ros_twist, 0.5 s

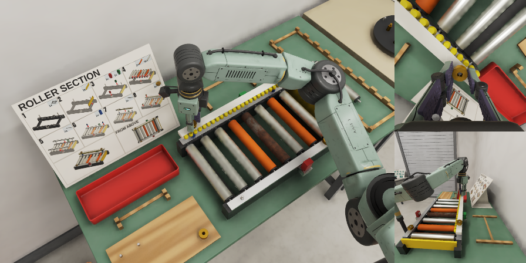R 730 199 993, 0 0 -100, -71 70 0, 26. Base. Camera 236 486 1815, 46 -29 -84, -55 -84 -2

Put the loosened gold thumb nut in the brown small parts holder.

twist: {linear: {x: -0.001, y: -0.002, z: 0.001}, angular: {x: 0.00, y: 0.00, z: -0.12}}
gripper: {position: 0.036}
cmd_vel: {linear: {x: 0.000, y: 0.000}, angular: {z: 0.000}}
